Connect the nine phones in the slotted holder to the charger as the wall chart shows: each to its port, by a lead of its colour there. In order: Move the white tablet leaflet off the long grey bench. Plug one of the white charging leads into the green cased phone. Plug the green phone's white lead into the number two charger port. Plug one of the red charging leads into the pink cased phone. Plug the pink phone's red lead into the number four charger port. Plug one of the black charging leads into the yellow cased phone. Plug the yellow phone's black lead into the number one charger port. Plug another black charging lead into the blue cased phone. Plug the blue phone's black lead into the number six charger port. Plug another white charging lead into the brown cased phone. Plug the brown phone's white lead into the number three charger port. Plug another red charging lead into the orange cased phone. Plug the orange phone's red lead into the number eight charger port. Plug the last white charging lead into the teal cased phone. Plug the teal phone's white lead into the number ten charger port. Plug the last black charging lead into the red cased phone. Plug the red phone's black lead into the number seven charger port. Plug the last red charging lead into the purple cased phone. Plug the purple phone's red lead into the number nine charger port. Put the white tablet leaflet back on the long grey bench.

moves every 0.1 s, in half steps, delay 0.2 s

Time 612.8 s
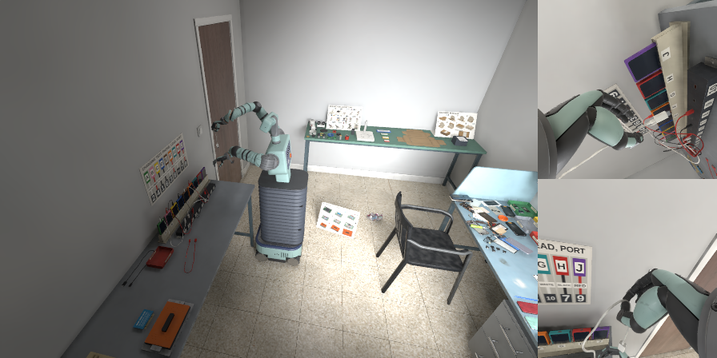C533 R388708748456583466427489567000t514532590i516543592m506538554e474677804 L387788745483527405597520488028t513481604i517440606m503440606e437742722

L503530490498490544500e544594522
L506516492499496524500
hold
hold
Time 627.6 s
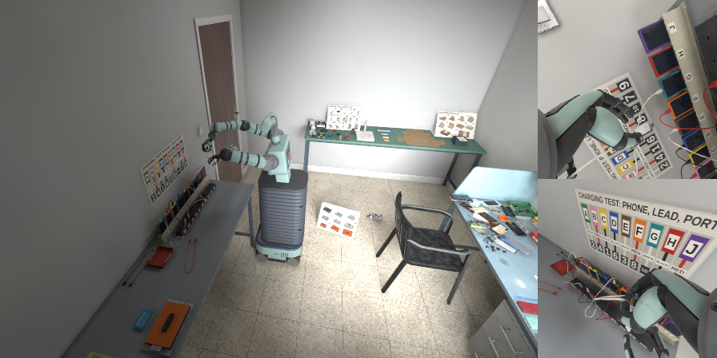C533 R382730702518579442402521498000t514532590i516543592m506538554e449708781 L383762709443541428579501438027t512481604i518440605m503441605e426714658

hold
hold
hold
L503494502t500499500i500501500m500501500
L503492502t501495500i500503500
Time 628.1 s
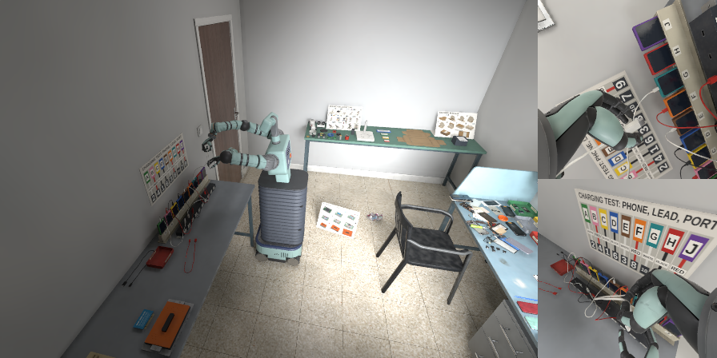C533 R383730702518579442402521498000t514532590i516543592m506538554e449708780 L383764707443541428579501438027t512481604i518440605m503441605e426715656

L504492501t500498500i500501500m500501500
Lt500496500i500504500m500504500
Lt500497500i500504500
Lt500496500i500504500m500504500
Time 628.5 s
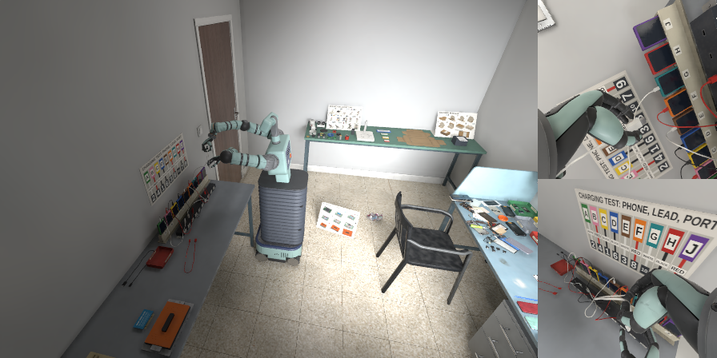C533 R383730702518579442402521498000t514532590i516543592m506538554e449708780 L383763707443541428579501438022t513478604i518443605m503442605e427715656

Lt500497500i500504500m500504500
Lt500497500i500504500m500504500
Lt500497500i500504500m500504500
Lt500497500i500505500m500504500
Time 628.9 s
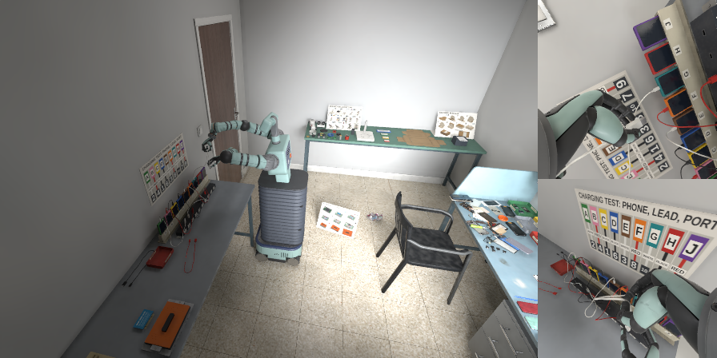C533 R383730702518579442402521498000t514532590i516543592m506538554e449708780 L383763707443541428579501438013t513473604i518448605m503448605e427715656

Lt500497500i500505500m500504500
Lt500496500i500505500m500505500
Lt500501500i500504500m500505500
Lt500498500i500502500m500501500
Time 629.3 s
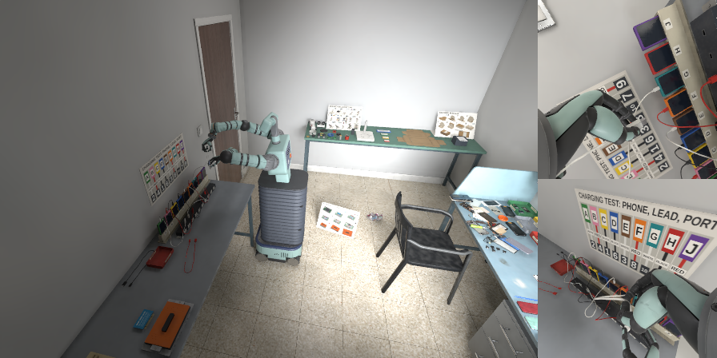C533 R383730702518579442402521498000t514532590i516543592m506538554e449708780 L383763707443541428579501438006t513471605i518453606m503452605e427715656

Lt501488496i499507497m500502498
Lt502478491i499512494m500504497
Lt503475489i499515492m500507496
Lt503477490
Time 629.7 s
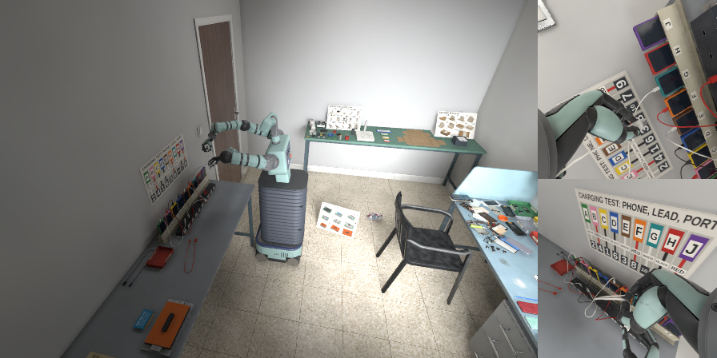C533 R383730702518579442402521498000t514532590i516543592m506538554e449708780 L383763707443541428579501438003t513470604i518454605m503453605e427715656

Li500516492
R501504508 L499504507500498500500t502478490
R495518516 L493514518500492500500i503517493m501505498
R486538530 L485530534500484503500
